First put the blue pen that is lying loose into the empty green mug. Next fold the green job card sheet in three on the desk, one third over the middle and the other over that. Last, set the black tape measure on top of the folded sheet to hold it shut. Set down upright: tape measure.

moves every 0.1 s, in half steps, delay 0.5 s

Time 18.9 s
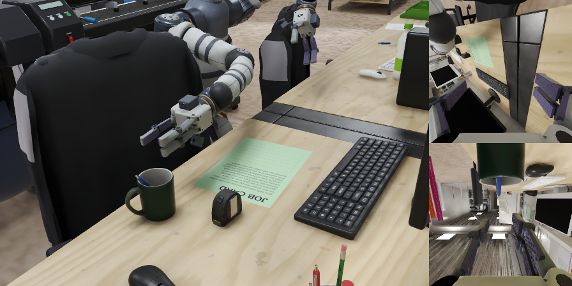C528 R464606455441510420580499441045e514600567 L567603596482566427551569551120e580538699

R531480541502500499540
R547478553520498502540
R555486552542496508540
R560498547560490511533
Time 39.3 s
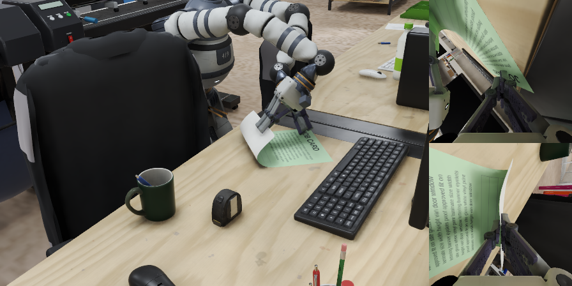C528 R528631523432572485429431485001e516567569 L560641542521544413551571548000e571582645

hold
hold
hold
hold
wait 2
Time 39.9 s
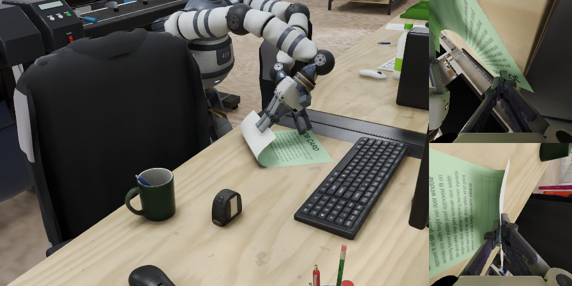C528 R528631523432572485429431485001e516567569 L560641541521544413551571548000e571582645

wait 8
R533512498504506484540
R566524499505510469540
R587534499508514456540
R587538499507512454540e502580491
R573538499507510454540e490518488
R559536501505504455540e481456487
R547532503505500455527e471412481
R530526502505500453500
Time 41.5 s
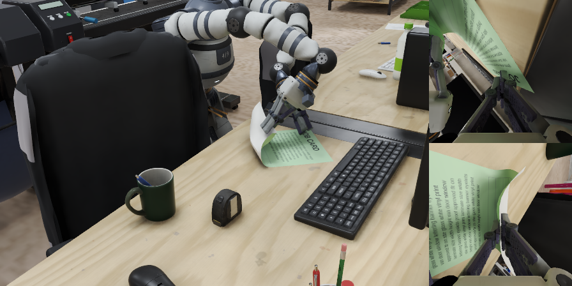C528 R536633523441580490421440487002e517574567 L560641542521544413552571548000e571582645

R510524499505500455500
R500520500506500457500
R498520501504500463500
R498512501503500476500
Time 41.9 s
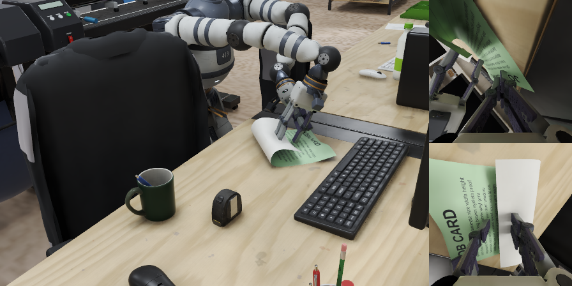C528 R547639523462592496408462489042e516576566 L560641541521544413552571548000e570582645

R500508500
hold
hold
hold
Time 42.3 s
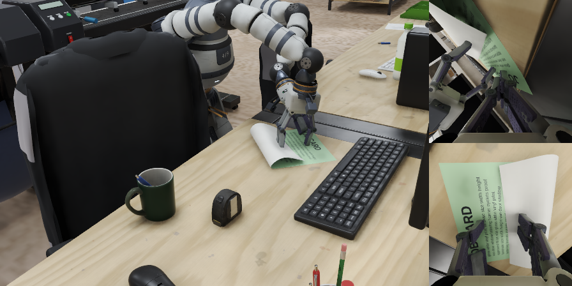C528 R550643524490599499401489488068e507560561 L560641541521544413552571548000e571582645

hold
hold
hold
hold
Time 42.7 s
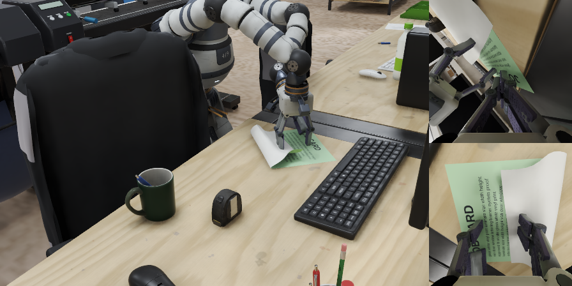C528 R550644524500600500401500488069e502556558 L560641542521544413551571548000e571582645

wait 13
R497506489500512500500 L497478511
R493506475500526500500 L495448526503502503500e519448521
R489506464500542500500 L492436542502508512500e540446544
R488506462500554500500 L491456553501516525500e554468563
R495506470498560501500 L489474560500520535500e560486574
R501506481498564501500 L489476562499522538500
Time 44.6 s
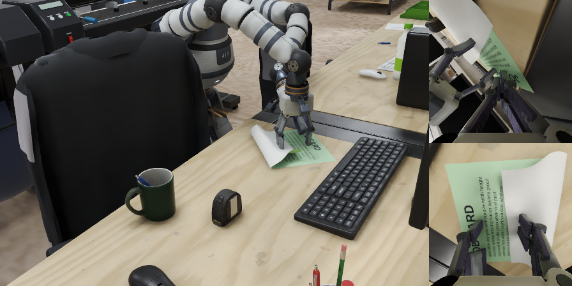C528 R550644524500600500401500490070e502556558 L560641542521545413551571549000e571581646

R497506482498564501500 L487478562501524537500
R489506476500564500500 L485480563503524539500
R479506473500562500500 L487478562505524538500
R475506472500562500500 L487478562507524538500
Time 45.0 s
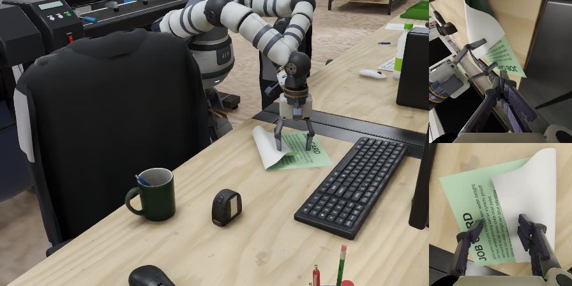C528 R549644518500600501402500521069e502559557 L558632551508547412546576546000e580573656

R472506477500562500500 L487478562507524538500
R470506478498564501500 L487480560508522535500
R467506481498564501500 L492488542505516524500
R464506484501564502500 L496494520503508511500
